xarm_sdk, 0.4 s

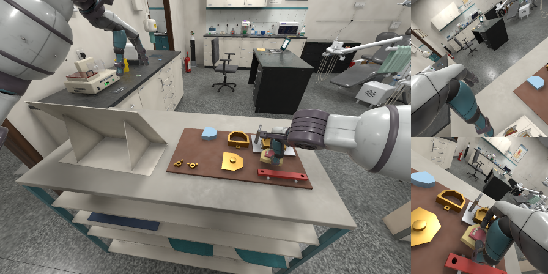R 720 -103 63, 5 0 -100, 100 2 5, 20, tips 24 30 134, 26 87 135, 9 55 79. L 737 460 348, 0 0 -100, -100 0 0, 119, tips 21 14 152, 30 -130 154, 6 -130 154. Camera 224 25 507, 75 22 -63, 29 -96 0
right.set_servo_cartesian([719.7, -103.4, 63.4, 177.1, 0.0, 91.4])
right.set_gripper_position(146)
right.move_thumb(23.7, 30.1, 134.3)
right.move_index(25.6, 86.6, 134.7)
right.move_middle(8.8, 55.2, 79.1)
left.set_servo_cartesian([736.6, 459.6, 348.1, -180.0, 0.0, -90.0])
left.set_gripper_position(850)
left.move_thumb(21.4, 13.5, 151.9)
left.move_index(29.9, -129.6, 153.6)
left.move_middle(5.8, -130.1, 154.5)

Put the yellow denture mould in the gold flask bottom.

right.set_servo_cartesian([786.0, -110.0, 100.7, 177.2, 0.0, 101.9])
right.set_gripper_position(41)
right.move_thumb(27.2, 52.0, 124.3)
right.move_index(28.8, 66.5, 126.6)
right.move_middle(8.8, 56.1, 79.0)
left.set_servo_cartesian([736.4, 459.3, 348.0, -180.0, 0.0, -90.0])
